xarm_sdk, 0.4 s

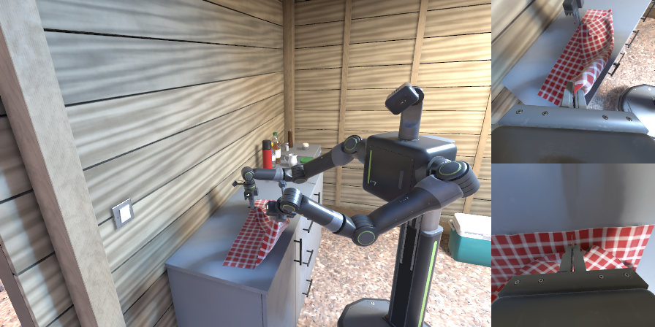R 528 -555 58, -9 0 -100, -57 -82 5, 3. L 601 -140 229, 0 -71 -70, -94 24 -24, 2. Camera 1047 769 830, -33 -88 -34, -93 37 -6
right.set_servo_cartesian([528.0, -555.0, 58.3, 177.2, 4.0, -35.0])
right.set_gripper_position(22)
left.set_servo_cartesian([601.4, -139.9, 228.8, -160.9, -41.8, -117.4])
left.set_gripper_position(15)

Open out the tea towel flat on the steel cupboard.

right.set_servo_cartesian([527.3, -557.6, 63.2, 177.3, 3.8, -34.8])
right.set_gripper_position(39)
left.set_servo_cartesian([603.9, -141.0, 231.4, -160.5, -41.7, -117.4])
left.set_gripper_position(0)
